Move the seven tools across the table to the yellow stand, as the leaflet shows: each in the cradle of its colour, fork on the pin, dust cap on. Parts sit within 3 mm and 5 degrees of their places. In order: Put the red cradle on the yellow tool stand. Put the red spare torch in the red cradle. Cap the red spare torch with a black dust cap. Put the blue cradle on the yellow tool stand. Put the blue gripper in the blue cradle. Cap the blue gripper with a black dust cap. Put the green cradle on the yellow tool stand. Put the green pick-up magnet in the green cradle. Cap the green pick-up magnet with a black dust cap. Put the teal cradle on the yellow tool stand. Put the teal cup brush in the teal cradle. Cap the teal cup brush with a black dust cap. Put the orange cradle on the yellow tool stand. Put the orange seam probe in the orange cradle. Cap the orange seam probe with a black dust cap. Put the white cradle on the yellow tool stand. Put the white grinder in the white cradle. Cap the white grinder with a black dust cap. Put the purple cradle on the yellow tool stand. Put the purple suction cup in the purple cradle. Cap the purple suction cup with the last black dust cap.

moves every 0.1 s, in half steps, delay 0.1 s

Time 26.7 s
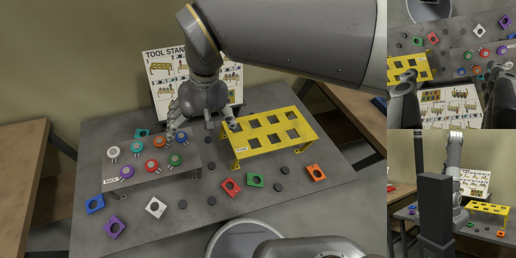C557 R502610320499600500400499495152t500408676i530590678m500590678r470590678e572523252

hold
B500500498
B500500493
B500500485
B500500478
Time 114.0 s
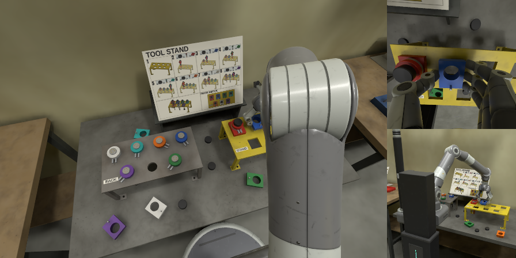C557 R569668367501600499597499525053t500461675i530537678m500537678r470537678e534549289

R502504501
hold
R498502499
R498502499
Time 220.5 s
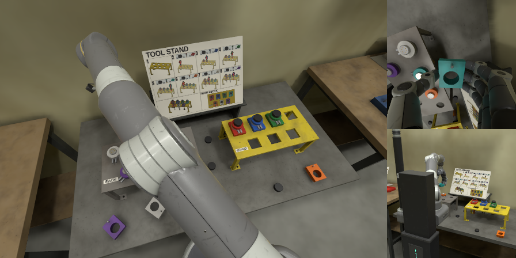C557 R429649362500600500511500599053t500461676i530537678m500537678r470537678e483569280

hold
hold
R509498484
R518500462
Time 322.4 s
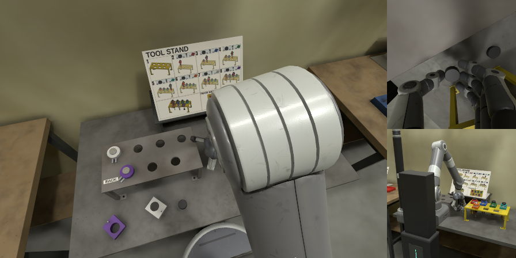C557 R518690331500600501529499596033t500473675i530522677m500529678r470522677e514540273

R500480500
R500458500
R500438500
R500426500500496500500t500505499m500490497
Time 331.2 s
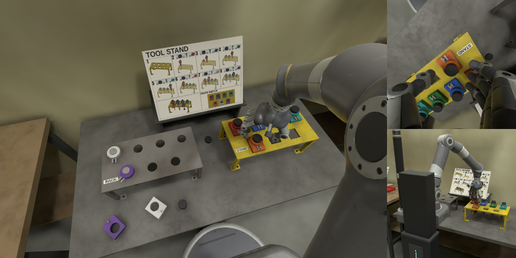C557 R562654340499600502410498545075t500450675i530548678m500548678r470548678e541528262

R430494459500480500500
R424500454500472500500
R424500454500470500500
R427500458500470500500
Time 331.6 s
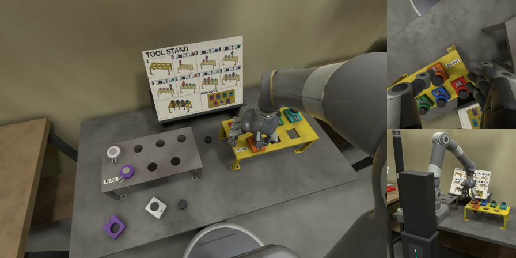C557 R547652331499600503404498529075t500450675i530548678m500548678r470548678e539524252

R429500458498470499500
R428498456498470499500
R427500453499468502500
R427502453499468502500
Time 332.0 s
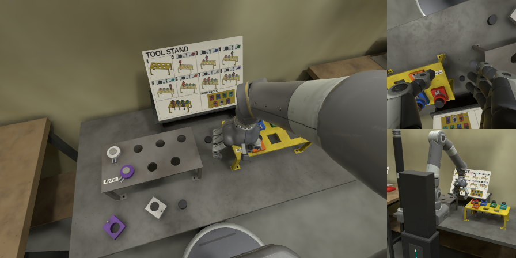C557 R531652321499600502400499505075t500449675i530548678m500548678r470548678e538521244

R427502458500470500500
R426502459500470500500
R429502457500470500500
R428502456500470500500
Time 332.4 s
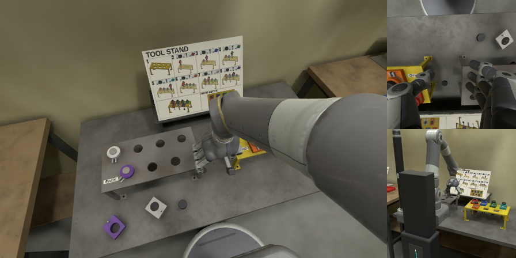C557 R515653312498600502402499481075t500449675i530548678m500548678r470548678e537520238

R423502456499470502500
R423502456499470502500
R426502455500470500500
R428502454500468500500
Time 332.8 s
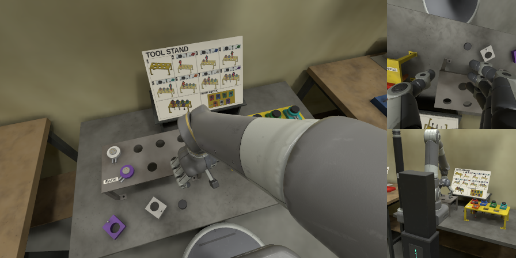C557 R498653302498600502409499459076t500449675i530548678m500548678r470548678e536520235

R428504456500468500500
R428504456500470500500
R428502456499470502500
R426504455499470502500
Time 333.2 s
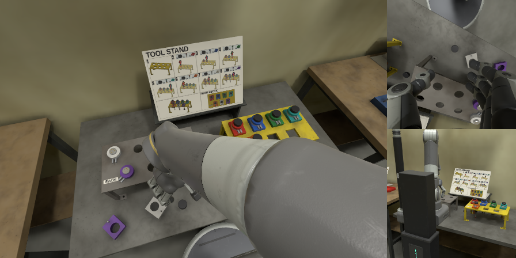C557 R481654291499600502422500438076t500449675i530548678m500548678r470548678e533520234

R426508455500470500500
R431522457500470500500
R438538462500470500500
R452562475500478500500
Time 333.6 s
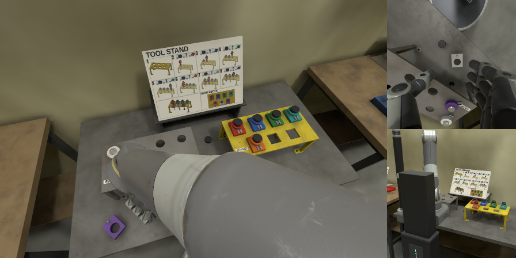C557 R466657282499600502439501421076t500449675i530548678m500548678r470548678e527521236

R469582487499488502500e439526541
R481594494499494502500
R491596501
R497588507
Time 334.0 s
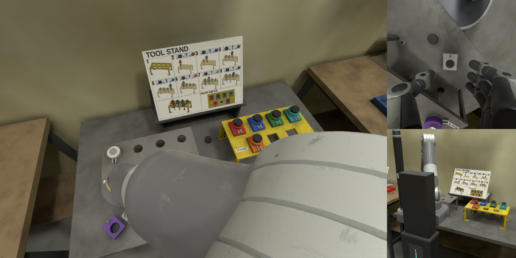C557 R459676279499600501446501416076t500449675i530548678m500548678r470548678e513527246

R499576508
R501558507
R502540505
R501520503
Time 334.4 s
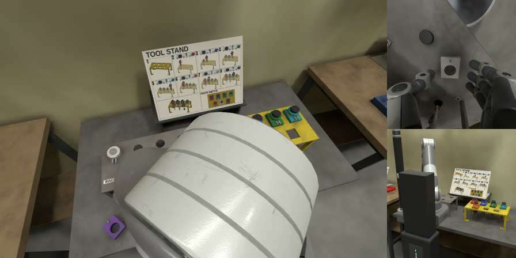C557 R458692280499600501446500416076t500449675i530548678m500548678r470548678e501535255

hold
R502500501
hold
hold
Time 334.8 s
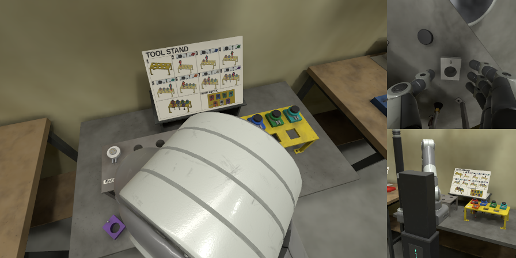C557 R458693280498600502446500416076t500449675i530548678m500548678r470548678e500537256

hold
R500502500
R499506502
R497510501
R497512501
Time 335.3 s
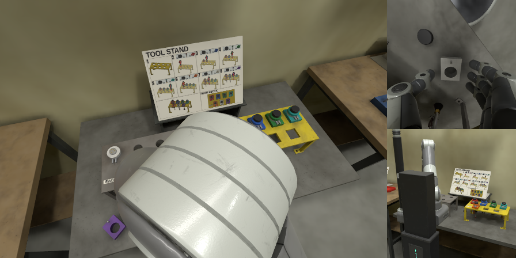C557 R458694281498600502446500416076t500449675i530548678m500548678r470548678e499537256

R499512502
R499510502
R500510500
R500510500
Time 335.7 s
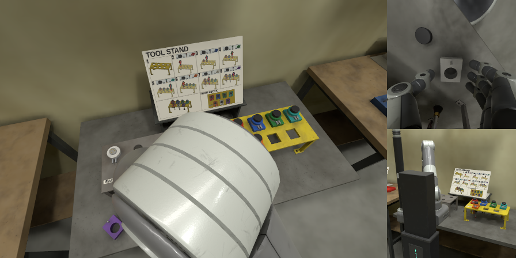C557 R458697281498600502446500416076t500449675i530548678m500548678r470548678e498539258

R499512502
R499512502
R500510500
R500508500
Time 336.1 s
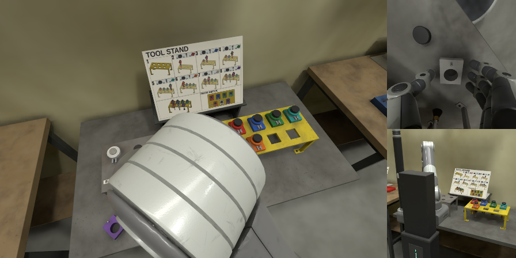C557 R458699281499600502446500416076t500449675i530548678m500548678r470548678e496541259

R499510502
R499510502
R500510500
R502510501502500501500
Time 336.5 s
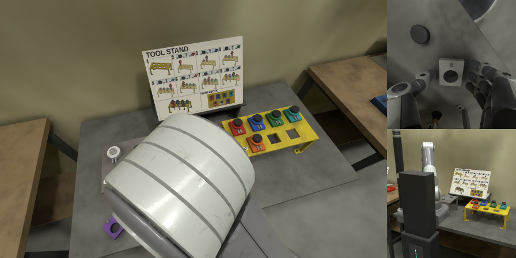C557 R457702281499600502446500416076t500449675i530548678m500548678r470548678e494542260

R502510501
R500508500
hold
hold
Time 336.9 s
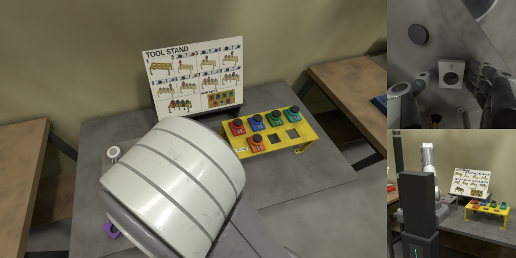C557 R458704281498600502446501416076t500449675i530548678m500548678r470548678e493543260

hold
Rt500506500i500494500m500494500r500494500
Rt500512500i500488500m500488500r500488500
Ri500488500m500488500r500488500
Rt500507500i500495500m500495500r500495500
Rt500505500i500498500m500498500r500498500
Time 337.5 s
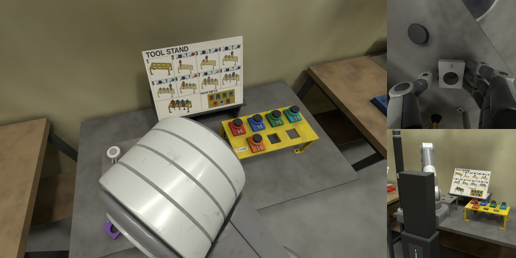C557 R457704282498600502446501416058t500458675i530539678m500539678r470539678e493543260

Rt500509498i500496499m500496499r500496499
Rt500515497i500493499m500493499r500493499
Ri500492499r500492499
Rt500515497i500491498m500491498r500491498
Ri500490498m500491498r500490498
hold
Ri500491499r500491499
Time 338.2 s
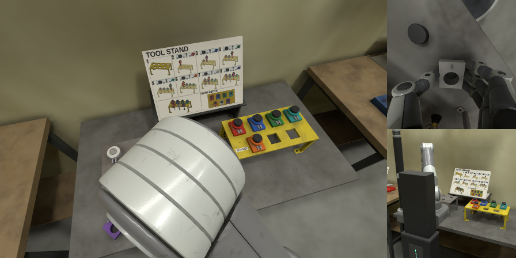C557 R457704281498600502446501416053t500461675i530537678m500537678r470537678e493543260

hold
R500496500
R501490498
R502480494
R505468493
R509458493
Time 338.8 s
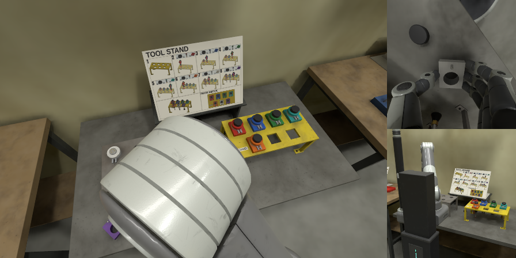C557 R457701281498600502446501416053t500461675i530537678m500537678r470537678e494542259

R511452496
R512444497
R516424498
R525408502
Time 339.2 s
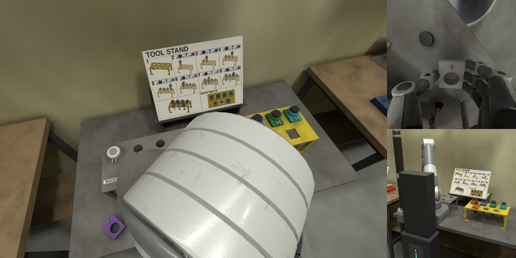C557 R460691280498600502446501416053t500461675i530537678m500537678r470537678e502535254

R542406509
R556410517
R562416522498504499500
R565420526498508499500
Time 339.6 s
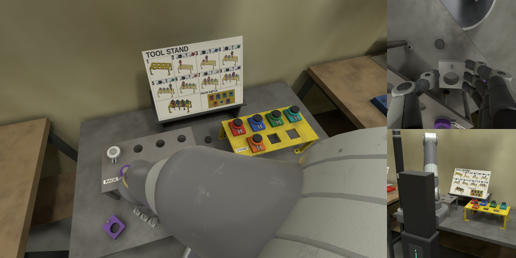C557 R467673281498600503446501416053t500461675i530537678m500537678r470537678e521524244

R570426530498514499500
R576436535499518497500
R585454541499520497500
R589470545499520497500
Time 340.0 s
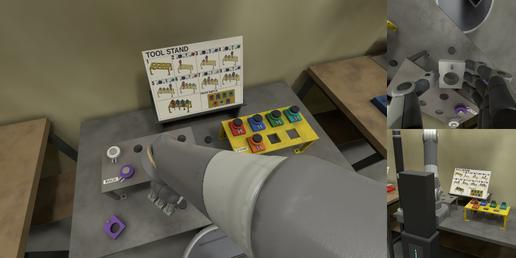C557 R484654288498600503438500421053t500461675i530537678m500537678r470537678e535519231

R589484551499520497500
R590494554499520497500
R592500555501520498500
R594500554501520498500
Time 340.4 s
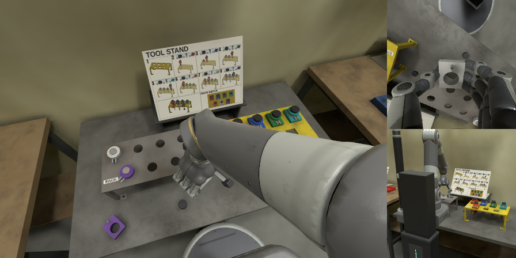C557 R504649299498600502427500432053t500461675i530537678m500537678r470537678e539519228

R593498553501520498500
R591498552501518498500
R589498551501518498500
R592498550501520498500
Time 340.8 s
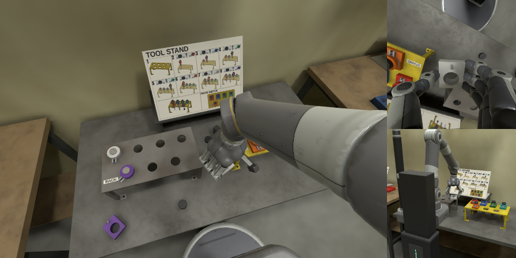C557 R522649309499600502419500442053t500461675i530537678m500537678r470537678e541519233

R595500552501520498500
R595502552501520498500
R593502553501520498500
R591498552501518498500e503512549
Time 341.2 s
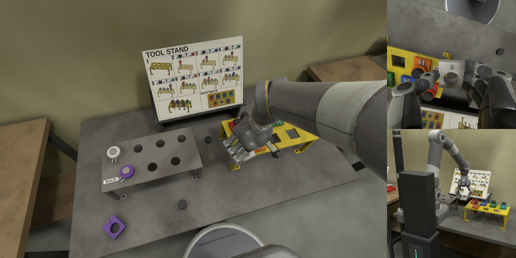C557 R545649322499600502410500456053t500461675i530537678m500537678r470537678e542521242

R591498552501518498500
R588498553501518498500
R593498553503516499500
R592500550502514501500
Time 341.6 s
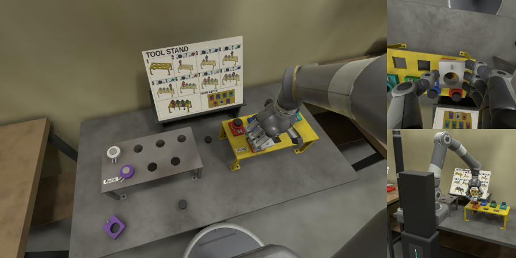C557 R566649334500600502405500470053t500461675i530537678m500537678r470537678e544524254

R587514546
R571534542501502498500
R542556525
R515568506
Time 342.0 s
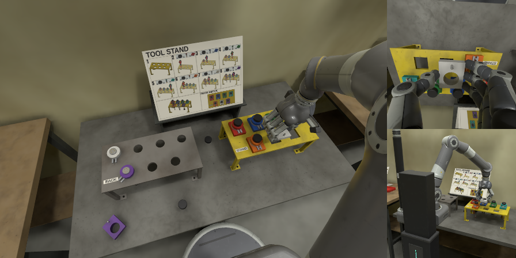C557 R585653345499600501403500476053t500461675i530537678m500537678r470537678e550531267

R502558496
R499538497
R498518499
hold
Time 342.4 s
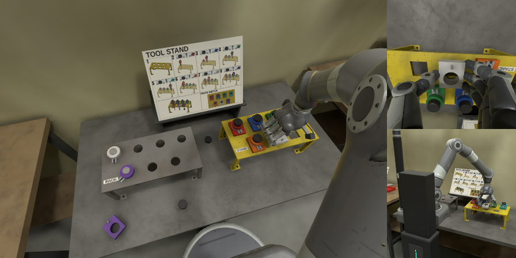C557 R587665346500600502403500476053t500461675i530537678m500537678r470537678e552535274

hold
hold
hold
R501502498
R501504498
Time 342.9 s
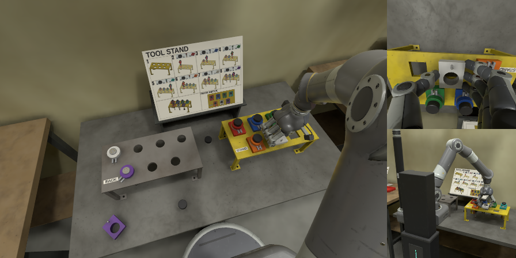C557 R587666346500600502403501476053t500461675i530537678m500537678r470537678e552535274

R501506498
R501506498
R501506498e493504506
R500506500
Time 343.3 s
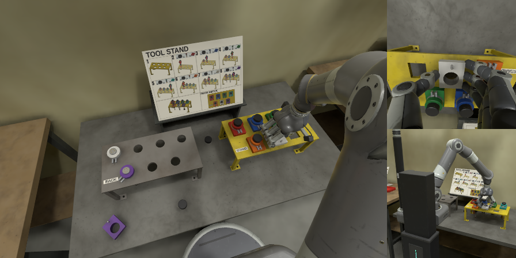C557 R587667345500600502403501476053t500461675i530537678m500537678r470537678e552535275

hold
R503500499498500499500
R503498499
hold
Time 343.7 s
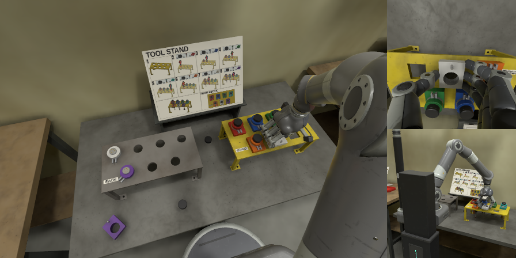C557 R587668345500600502403501476053t500461675i530537678m500537678r470537678e551536276

hold
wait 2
R499500502
hold
R500502500
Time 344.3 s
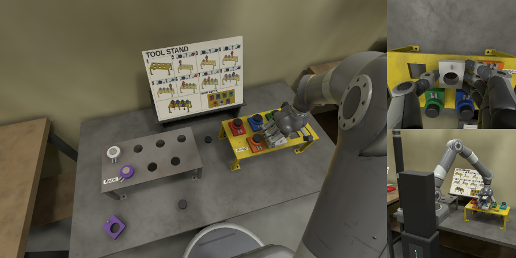C557 R587668345500600501403501476053t500461675i530537678m500537678r470537678e551536276

R501504498
hold
R500502500
R500502500
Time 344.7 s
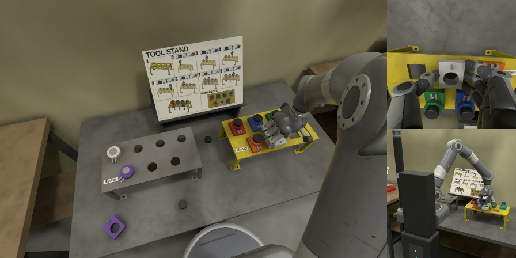C557 R587669345500600501403501476053t500461675i530537678m500537678r470537678e551537276

R500504500
R500504500
R500500500
hold
R500500500
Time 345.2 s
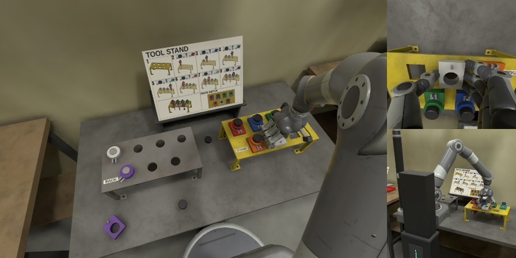C557 R587669345500600501403501476053t500461675i530537678m500537678r470537678e551537276

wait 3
Ri500491498m500492500r500491498
hold
hold
R500502500
hold
R499502502
hold
hold
R499500502
hold
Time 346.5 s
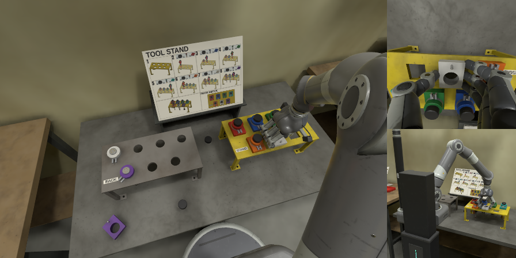C557 R587669345500600501403501476053t500461675i530537678m500537679r470537678e551537276

hold
R500502500
hold
hold
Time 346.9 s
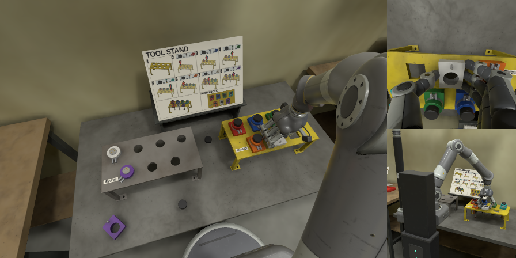C557 R587669346500600501403501476053t500461675i530537678m500537679r470537678e551537277

R500502500
hold
R500502500
hold
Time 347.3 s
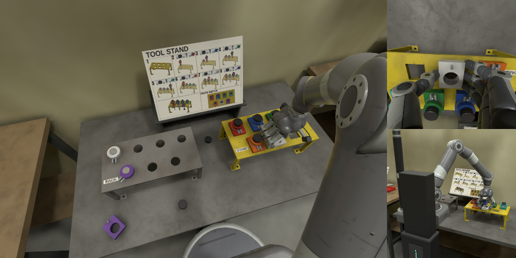C557 R587670346500600501403501476053t500461675i530537678m500537679r470537678e551537277

hold
Rt500512498i500493499m500494499r500493499
Rt500505499i500497499m500498499r500497499
Rt500499500i500501500m500501500r500501500
Rt500498500i500502500m500502500r500502500
Rt500497500i500503500m500503500r500503500
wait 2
